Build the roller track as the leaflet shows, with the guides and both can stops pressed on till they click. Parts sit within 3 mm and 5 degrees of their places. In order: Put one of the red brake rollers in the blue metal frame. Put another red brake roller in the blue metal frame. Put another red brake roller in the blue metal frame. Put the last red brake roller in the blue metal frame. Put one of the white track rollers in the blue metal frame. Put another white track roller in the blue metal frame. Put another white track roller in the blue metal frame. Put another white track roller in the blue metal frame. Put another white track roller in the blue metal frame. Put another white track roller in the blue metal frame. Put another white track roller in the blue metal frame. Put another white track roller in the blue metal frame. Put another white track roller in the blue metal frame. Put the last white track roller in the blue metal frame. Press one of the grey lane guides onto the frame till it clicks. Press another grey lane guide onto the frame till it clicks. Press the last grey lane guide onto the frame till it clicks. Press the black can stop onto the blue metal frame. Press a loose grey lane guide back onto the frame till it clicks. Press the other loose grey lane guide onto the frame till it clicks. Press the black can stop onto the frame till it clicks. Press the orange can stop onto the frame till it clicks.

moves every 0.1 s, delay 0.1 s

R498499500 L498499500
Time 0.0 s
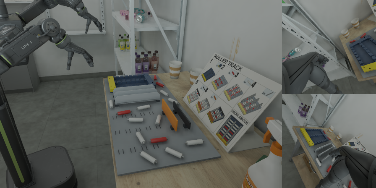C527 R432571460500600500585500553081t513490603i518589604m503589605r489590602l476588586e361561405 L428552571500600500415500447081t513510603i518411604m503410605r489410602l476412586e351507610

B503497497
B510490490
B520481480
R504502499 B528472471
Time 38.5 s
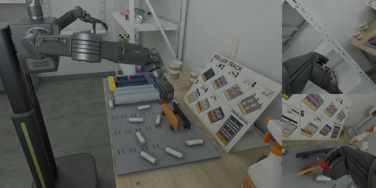C527 R528605446495599510577510437014t512525605i520552606m505551605r492535548l482535543e457537406 L428562629530595509408531474081t513510603i518411604m503410605r489410602l476412586e329565616

R487495588501468495500i499494498r499501499e517494531
R481497587502468495500e516496531
R475499585502469495500m499494497e515499531
R468501582503470496500e513500529
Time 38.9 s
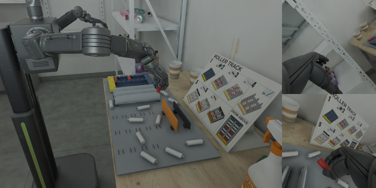C527 R525603474497600509595505468013t513526604i520552605m506551606r491536547l482535543e463535416 L428562629530595509408531474081t513510603i518411604m503410605r489410602l476412586e329565616

R462502579503470496500e512502529
R456504576504471496500e511501530
R451506574504472497500e511503534
R447509570504473498500e510504534
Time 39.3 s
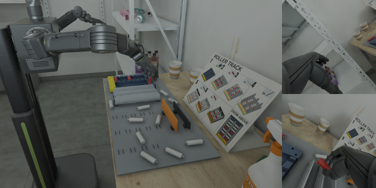C527 R513604500499599511600501501013t513526604i520552605m505551605r491536547l482535543e467535426 L428562629530595509408531474081t513510603i518411604m503410605r489410602l476412586e329565616

R443512567504475498500e510510538
R444516560503479498500e509513538
R448521550503484499500e507516538
R460524536502490499500
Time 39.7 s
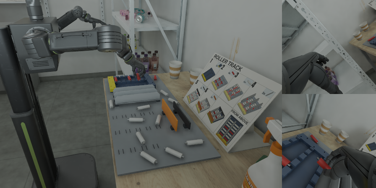C527 R494609524498599513596498529013t513526604i520552605m505551605r491536547l482535543e471538441 L428562629530595509408531474081t513510603i518411604m503410605r489410602l476412586e329565616

R475525520
R488520509t501511497i499495499m500495498
R495512502501499500500t501509498i499496499m500496499
hold
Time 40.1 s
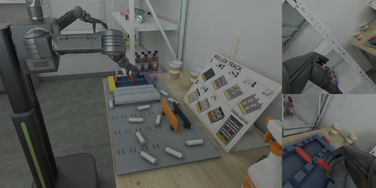C527 R488616530498599514594497533013t513526604i520552606m505551605r491536547l482535543e472542446 L428562629530595508408531474081t513510603i518411604m503410605r489410602l476412586e329566616

hold
hold
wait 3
R500500497
hold
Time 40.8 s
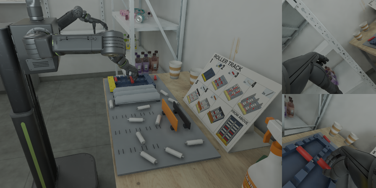C527 R488617530498599514594497533014t513526605i520552606m505551606r491536547l482535543e472543446 L428562629530595508408531474081t513510603i518411604m503410605r489410602l476412586e329566616

hold
hold
hold
R499502498501502501500
R499506497501504501500
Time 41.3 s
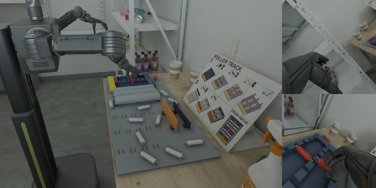C527 R488617529498599514594497533014t513526605i520552606m505551606r491536547l482535543e472543445 L428562629530595508408531474081t513510603i518411604m503410605r489410602l476412586e329566616

R500508497
R500509497
R500507497499501500500
R500505496496500499500
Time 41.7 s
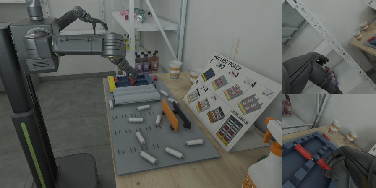C527 R488620529497599515595498530014t513526605i520552606m505551606r491536547l482535543e472546446 L428562629530595509408531474081t513510603i518411604m503410605r489410602l476412586e329566616

R499504497492500498500
R499505499488500497500
R498507501488500497500t499509497
R499507501490500498500e500497521
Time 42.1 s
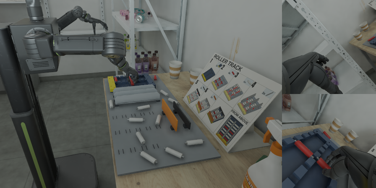C527 R488621528499600506595499530013t513526605i520553606m505551606r491536547l482535543e472545449 L428562629530595509408531474081t513510603i518411604m503410605r489410602l476412586e329566616

R499505500494500499500e500498515
Re500498510 Le501500500
hold
hold
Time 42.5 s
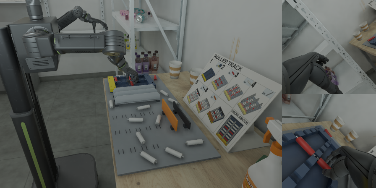C527 R488623528501600499595500530013t513526604i520553606m505551606r491536547l482535543e472544454 L428562629530595509408531474081t513510603i518411604m503410605r489410602l476412586e329565616

hold
Rm500496498
Rt500505499i500498499m500498499
Rt500501500i500501500m500500501
Rt500499500m500501500
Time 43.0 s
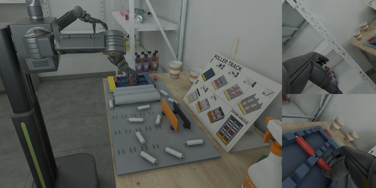C527 R488623528501600499595500530014t513525605i520553605m506551606r491536547l482535543e472544454 L428562629530595508408531474081t513510603i518411604m503410605r489410602l476412586e329565616

Rt500498500i500502500m500502500
Rt500498500i500502500m500502500
Rt500497500i500503500m500503500
R499493499t500493500i500507500m500509500r500500502l500499502
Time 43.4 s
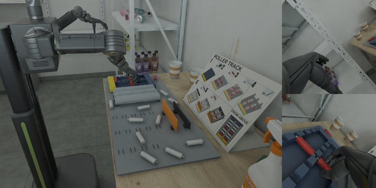C527 R488623528501600499595500530020t513522605i520556606m506554606r491536547l482535543e472544454 L428562629530595508408531474081t513510603i518411604m503410605r489410602l476412586e329566616

R500484499t500495500m500507499r500499503l501498503
R508473506501503499500r500498506l501498504
R521465518504506498500i500501500
R537465533507511496500r500500503e497490526
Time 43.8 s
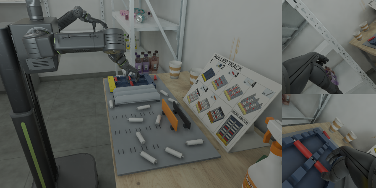C527 R490618529501600500596499529031t513518605i520561606m506561605r491534552l482533547e472542454 L428562629530595509408531474081t513510603i518411604m503410605r489410602l476412586e329566616

R552472546510514494500r500500502l500500501e495499540
R562482554511516493500l500500501 Le502499501
R567491558512517491500r500500502l500500501
R564501557511517491500l500500501e479537567
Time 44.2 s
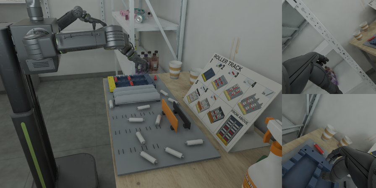C527 R507610545507599508599492514031t513517605i520561606m506561605r491534554l482533548e471541464 L428562629530595509408531474081t513510603i518411604m503410605r489410602l476412586e330566617

R557510552510515491500l500500502e470551571
R543518538507511493500e465552562
R527523522e467544546
R513522508
